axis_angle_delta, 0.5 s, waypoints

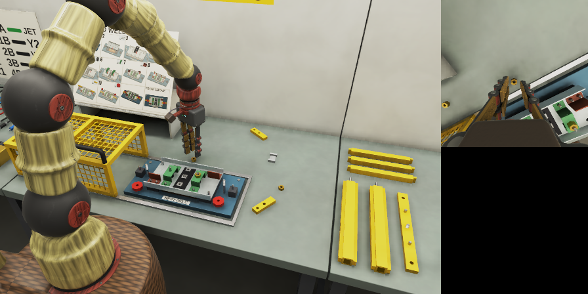R 550 -108 870, 1 0 -100, -52 -86 -1, 28. Camera -364 -461 1603, 77 22 -60, 25 -97 -2

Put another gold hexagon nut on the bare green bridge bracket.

position: 0.0 0.2 -2.9; rotation: -0.19 -0.08 0.98 1.5
